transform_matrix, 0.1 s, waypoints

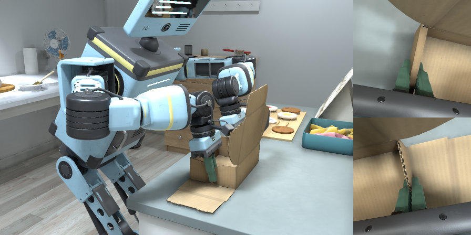R 478 -245 27, 26 -1 -97, -3 -100 0, 2. L 491 -26 39, 29 -2 -96, -5 -100 0, 9. Base. Camera 780 -1100 447, -42 87 -27, 90 44 1
right matrix: 0.965 -0.031 0.259 0.478 -0.030 -1.000 -0.008 -0.245 0.259 0.000 -0.966 0.027; gripper: 0.002
left matrix: 0.955 -0.052 0.290 0.491 -0.048 -0.999 -0.019 -0.026 0.291 0.004 -0.957 0.039; gripper: 0.009
base: 0.000 0.000 0.000

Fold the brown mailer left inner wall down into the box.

right matrix: 0.968 -0.032 0.250 0.478 -0.032 -0.999 -0.005 -0.244 0.250 -0.003 -0.968 0.023; gripper: 0.000
left matrix: 0.958 -0.060 0.280 0.490 -0.056 -0.998 -0.022 -0.027 0.281 0.006 -0.960 0.034; gripper: 0.000
